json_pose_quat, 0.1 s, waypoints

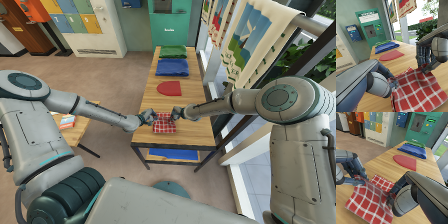R 528 97 875, -19 37 -91, 95 30 -7, 0, tips 17 39 119, 20 53 120, 5 48 124, -13 48 119, -28 50 106. L 501 197 872, 25 -40 -88, -96 -20 -18, 0, tips 21 -49 120, 22 -63 123, 6 -49 123, -13 -50 120, -28 -52 107. Camera 122 18 1482, 59 15 -79, 25 -97 0
{"right": {"position": [0.528, 0.097, 0.875], "rotation": [0.190, -0.583, -0.784, -0.096], "gripper": 0.000, "thumb": [0.017, 0.039, 0.119], "index": [0.020, 0.053, 0.120], "middle": [0.005, 0.048, 0.124], "ring": [-0.013, 0.048, 0.119], "little": [-0.028, 0.050, 0.106]}, "left": {"position": [0.501, 0.197, 0.872], "rotation": [0.072, 0.739, -0.630, 0.229], "gripper": 0.000, "thumb": [0.021, -0.049, 0.120], "index": [0.022, -0.063, 0.123], "middle": [0.006, -0.049, 0.123], "ring": [-0.013, -0.050, 0.120], "little": [-0.028, -0.052, 0.107]}}

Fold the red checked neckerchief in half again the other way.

{"right": {"position": [0.564, 0.106, 0.848], "rotation": [0.241, -0.606, -0.758, -0.023], "thumb": [0.019, 0.062, 0.108], "index": [0.020, 0.036, 0.113], "middle": [0.005, 0.037, 0.118]}, "left": {"position": [0.532, 0.207, 0.845], "rotation": [0.220, 0.781, -0.575, 0.107], "thumb": [0.020, -0.073, 0.104], "index": [0.020, -0.045, 0.117], "middle": [0.005, -0.038, 0.118], "ring": [-0.013, -0.051, 0.120], "little": [-0.028, -0.053, 0.107]}}
